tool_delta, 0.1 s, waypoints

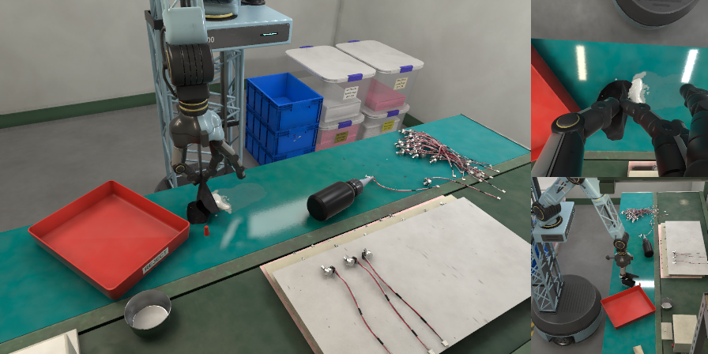R -127 540 704, 2 100 1, 89 -2 46, 0, tips 0 -11 176, 30 94 176, 0 10 178, -30 94 176. Camera 633, 4 61 80, 100 -6 0

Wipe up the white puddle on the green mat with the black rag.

R501525528501500499500t500527484m500458473r500500500
